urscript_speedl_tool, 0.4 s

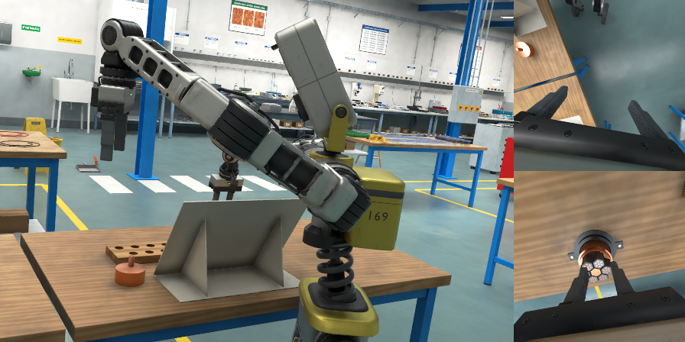R -68 516 1989, -11 98 18, -86 0 -51, 40. L -251 189 1069, 0 100 0, 5 0 -100, 110. Base. Camera 637, 2 18 98, 99 -12 0

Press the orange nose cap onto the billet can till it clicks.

speedl(in_tool([0.073, 0.128, -0.078, 0.05, 0.01, 0.18]), a=5) # right
rq_move(163) # right
speedl(in_tool([0.000, 0.000, 0.000, 0.00, 0.00, 0.00]), a=5) # left
rq_move(0) # left
set_base([0.000, 0.000, 0.000])
